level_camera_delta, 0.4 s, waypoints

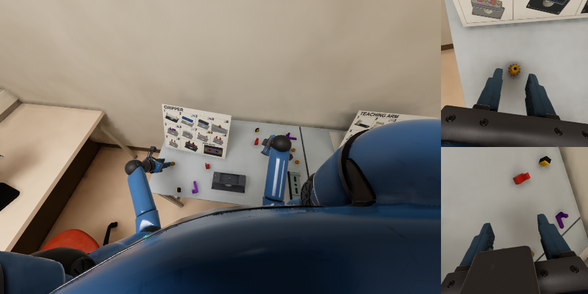R 258 704 406, 7 89 46, 46 -44 77, 69. L -329 812 357, 28 83 48, 87 0 -50, 37. Base. Head -16 60. Camera 895, 0 87 50, 100 0 0

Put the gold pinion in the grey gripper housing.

R500500500501501499500 L520551528501499500500 B500500500
